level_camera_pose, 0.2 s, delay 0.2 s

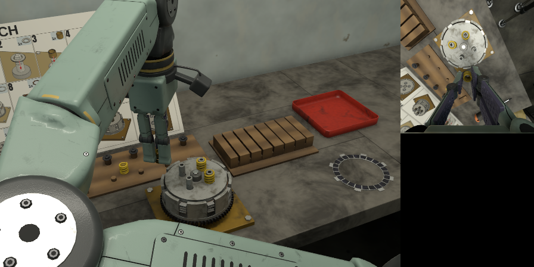R -78 400 537, -2 100 1, -20 0 -98, 17. Base. Camera 538, -1 57 82, 100 3 0
R481600384498600501480500402017 B500500500

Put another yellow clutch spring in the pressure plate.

R492601378500600500468500405014
